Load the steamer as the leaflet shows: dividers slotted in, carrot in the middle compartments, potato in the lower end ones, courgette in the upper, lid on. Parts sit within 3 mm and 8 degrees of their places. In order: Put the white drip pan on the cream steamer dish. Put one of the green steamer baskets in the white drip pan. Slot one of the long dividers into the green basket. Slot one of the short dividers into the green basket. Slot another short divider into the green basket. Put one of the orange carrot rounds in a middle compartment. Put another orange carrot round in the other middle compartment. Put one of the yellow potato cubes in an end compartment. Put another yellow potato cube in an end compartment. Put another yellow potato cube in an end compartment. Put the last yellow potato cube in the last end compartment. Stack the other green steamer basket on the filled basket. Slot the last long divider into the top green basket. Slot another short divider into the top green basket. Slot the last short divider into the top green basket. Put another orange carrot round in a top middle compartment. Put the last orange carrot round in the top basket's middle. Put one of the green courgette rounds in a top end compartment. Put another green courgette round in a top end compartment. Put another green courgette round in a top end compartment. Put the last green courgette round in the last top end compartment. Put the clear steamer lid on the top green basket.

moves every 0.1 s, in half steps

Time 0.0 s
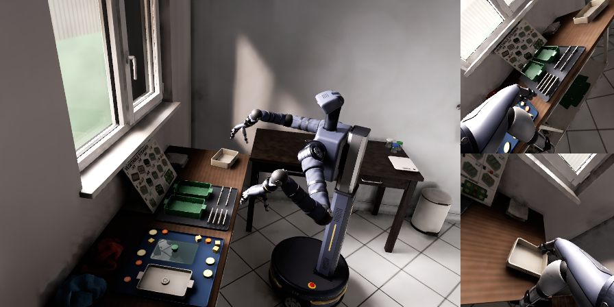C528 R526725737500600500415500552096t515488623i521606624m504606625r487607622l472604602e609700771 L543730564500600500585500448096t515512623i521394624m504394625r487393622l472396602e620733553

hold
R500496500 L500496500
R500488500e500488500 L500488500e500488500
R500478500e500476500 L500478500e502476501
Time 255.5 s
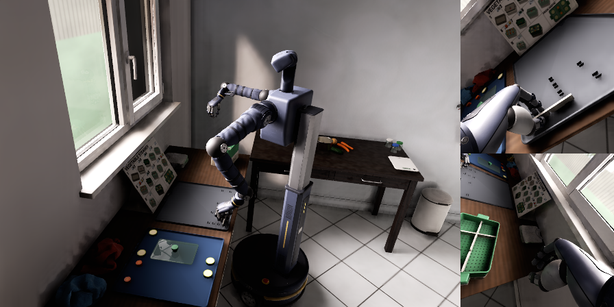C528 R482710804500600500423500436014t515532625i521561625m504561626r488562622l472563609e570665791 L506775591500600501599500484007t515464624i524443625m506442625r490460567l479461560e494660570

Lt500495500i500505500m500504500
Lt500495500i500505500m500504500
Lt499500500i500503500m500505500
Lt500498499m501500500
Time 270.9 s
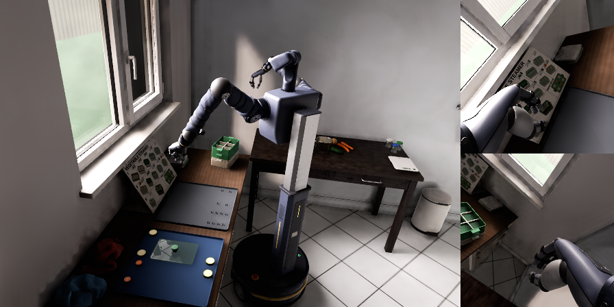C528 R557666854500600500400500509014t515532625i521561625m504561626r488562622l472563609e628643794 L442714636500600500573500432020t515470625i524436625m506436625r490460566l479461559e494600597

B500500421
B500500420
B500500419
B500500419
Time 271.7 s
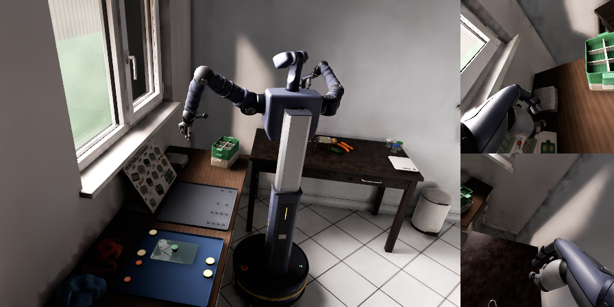C528 R654666848500600500418500558014t515532625i521561625m504561626r488562622l472563609e684643762 L446714715500600499530499405020t515470625i524436625m506436625r490460566l479461559e472600651

B501501432
B501501437
R497500501 L498500499 B500501443
B500501449
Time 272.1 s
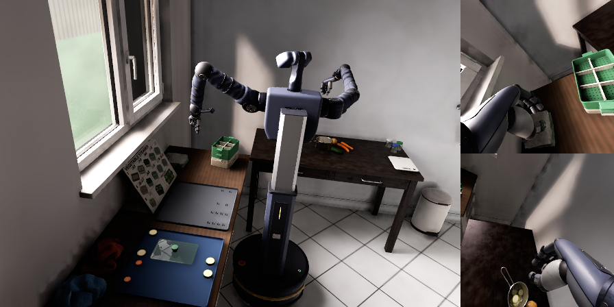C528 R688666832500600500431500573014t515532625i521561625m504561626r488562622l472563609e701643742 L459713742500600500511500401020t515470625i524436625m506436625r490460566l479461559e471600675

L499500497 B500501457
B500501464
R498500499500498500500 B501501472
R496500501 L498500499 B501501480
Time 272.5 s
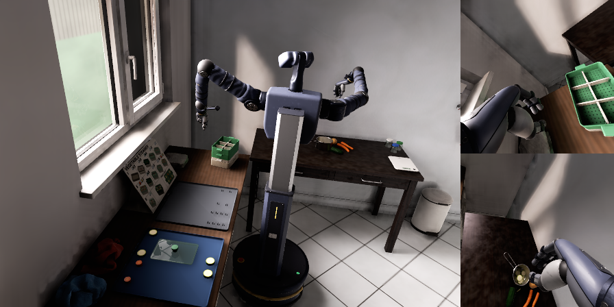C528 R706666820500600500440500580014t515532625i521561625m504561626r488562622l472563609e708643730 L468713757500600500499500400020t515470625i524436625m506436625r490460566l479461559e473600689

B500501488
L496500499 B498501495
R498498499 B489501500
B473501502
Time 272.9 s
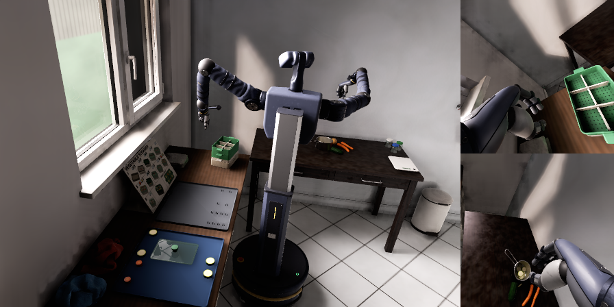C528 R710667816500600500442500581014t515532625i521561625m504561626r488562622l472563609e709643724 L470714760500600499496499400020t515470625i524436625m506436625r490460566l479461559e473600691

B459500506
B452500510
B452499509
B459499508
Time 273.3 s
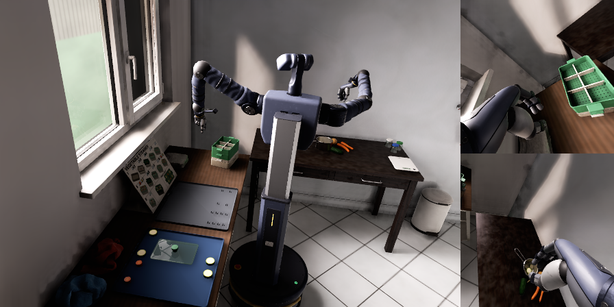C528 R704665795500600501442499582014t515532625i521561625m504561626r488562622l472563609e704643706 L464713739500600500496500400020t515470625i524436625m506436625r490460566l479461559e467600673

L503502509500500500500 B473499506
B489499505
B499499508
B502499512
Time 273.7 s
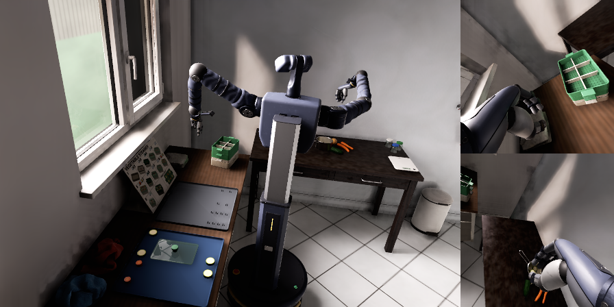C528 R699666791500600501440500580014t515532625i521561625m504561626r488562622l472563609e700643701 L460713731500600500498500400020t515470625i524436625m506436625r490460566l479461559e465600663

L500502500 B501499520
R494494494 L494500492 B500499529
B499499539
L497500497 B500499547
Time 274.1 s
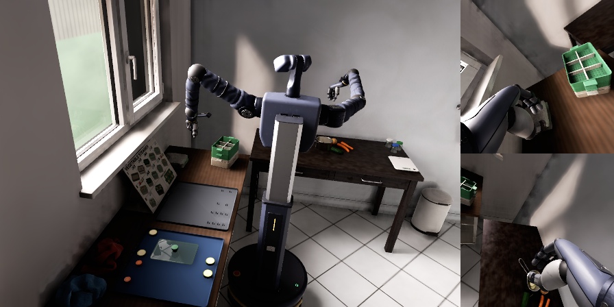C528 R688666800500600500435500576014t515532625i521561625m504561626r488562622l472563609e694643712 L454713722500600500505500400020t515470625i524436625m506436625r490460566l479461559e463600653

R499502504 B500499555
L501500503 B500499561
B500499566
B500499571
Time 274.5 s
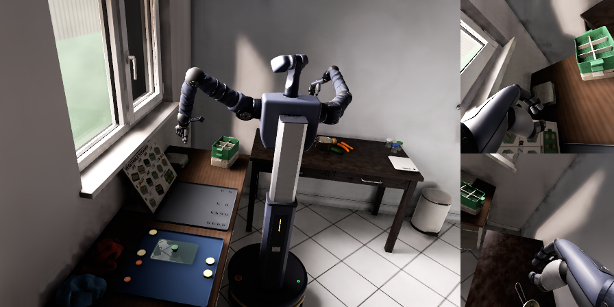C528 R659667816500600500423500563014t515532625i521561625m504561626r488562622l472563609e679643731 L442713698500600500522500403020t515470625i524436625m506436625r490460566l479461559e463600631

R497496497 L497500495 B500499575
L499500496500498500500 B500499578
B500499580
L500500500 B500499581
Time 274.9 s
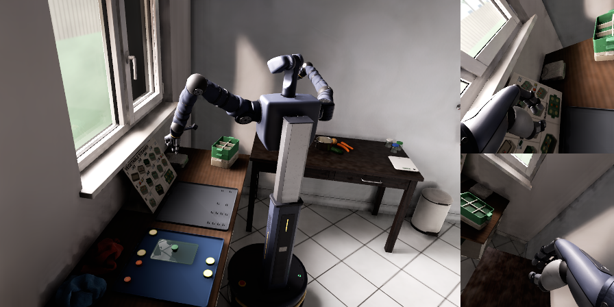C528 R610666829500600500409500541014t515532625i521561625m504561626r488562622l472563609e655643751 L432714659500600500548500412020t515470625i524436625m506436625r490460566l479461559e469600601

B500499581
B500499579
B500499577
B500499574
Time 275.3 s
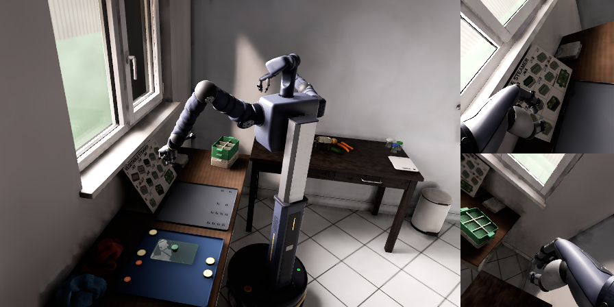C528 R569666830500600500402500520014t515532625i521561625m504561626r488562622l472563609e626643765 L431714626500600500566500425020t515470625i524436625m506436625r490460566l479461559e482600575

B500499570
L501498503 B500499564
B500499558
B500499551
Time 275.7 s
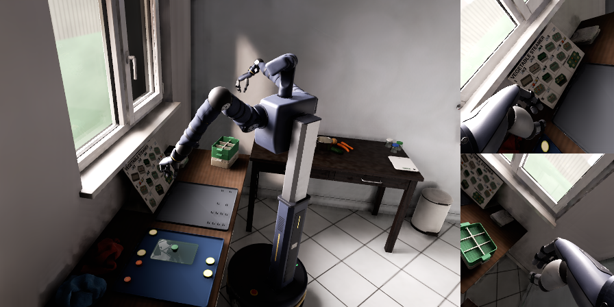C528 R526666822500600500400500498014t515532625i521561625m504561626r488562622l472563609e601643771 L439713591500600500581500442020t515470625i524436625m506436625r490460566l479461559e497600556

R504500501 B501499544
B501499536
L499500502 B500499528
B500499519
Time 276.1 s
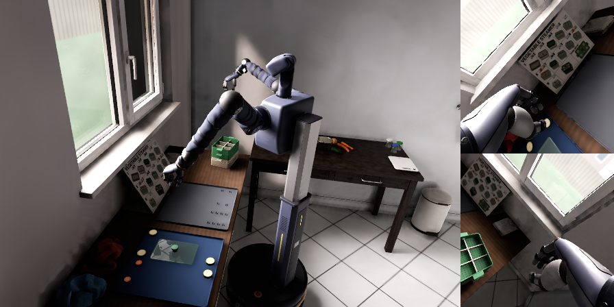C528 R506666814500600500401500486014t515532625i521561625m504561626r488562622l472563609e586643772 L445714575500600500587500451020t515470625i524436625m506436625r490460566l479461559e508600546

R504500501 L501500503500502500500 B500499510
R506500502
hold
L499498502
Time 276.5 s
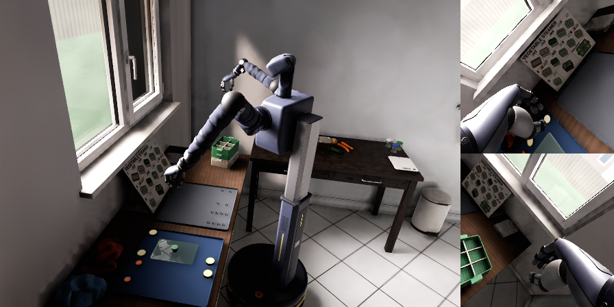C528 R503666813500600500401500484014t515532625i521561625m504561626r488562622l472563609e584643772 L447714572500600500588500452020t515470625i524436625m506436625r490460566l479461559e509600545

hold
hold
hold
hold
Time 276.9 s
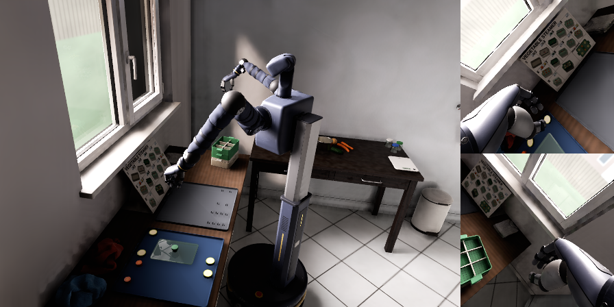C528 R503666813500600500401500484014t515532625i521561625m504561626r488562622l472563609e584643772 L446713573500600500588500452020t515470625i524436625m506436625r490460566l479461559e509600545

hold
B500500500
R500506500e500506500 L500506500e500506500
R500516500e500518500 L500518500e500518500
R500528500e500530500 L500530500e500528500
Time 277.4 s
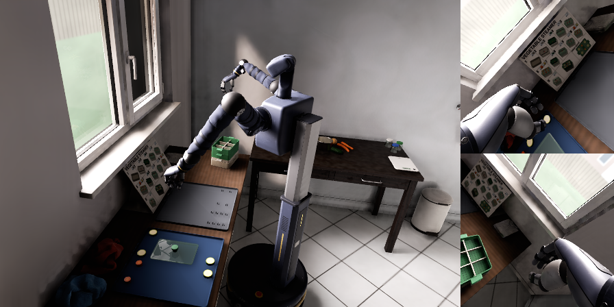C528 R504668813500600500401500484014t515532625i521561625m504561626r488562622l472563609e584645772 L446715573500600500588500452020t515470625i524436625m506436625r490460566l479461559e509602545

R500540500e500538500 L500538500e501540498
R500550500e502546501 L500548500e503552491
R502550501e504546501 L500550500e504556489
R500542500e502542501 L502544501e502546494
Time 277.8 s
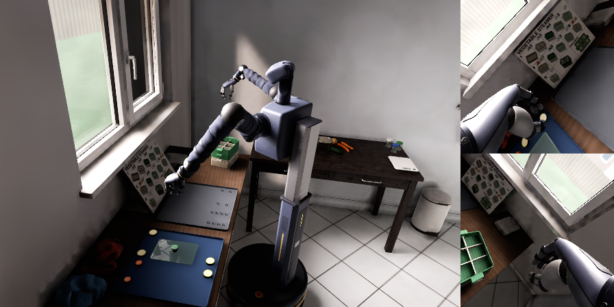C528 R504678813500600500401500484014t515532625i521561625m504561626r488562622l472563609e584654772 L446725573500600500588500452020t515470625i524436625m506436625r490460566l479461559e509612544

R500536500e500536500 L502536501e500536500
R500534500e500534500 L500534500e499534502
R500536500e500538500 L500536500e502538501
R500540500e500540500 L500540500e502540501
